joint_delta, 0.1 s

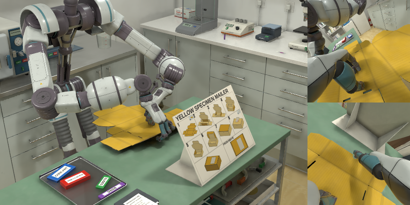R joints 69 29 -62 96 39 -91 55, 716 -62 916, -26 -4 -96, 96 -4 -26, 0, tips 83 118 99, 33 102 130, 6 106 138. L joints 54 36 -46 102 79 -73 -43, 616 55 908, 1 -5 -100, -5 100 -5, 40, tips 21 -28 153, 29 -89 155, 6 -87 154. Torso joints 529. Base. Camera 1962 -1328 1905, -63 65 -42, 72 69 -2

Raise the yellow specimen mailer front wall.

R501502501517500491505500t500500500i500495499m500500500 L493500502495503508491502t501501500i500500500m499498501 B500500500
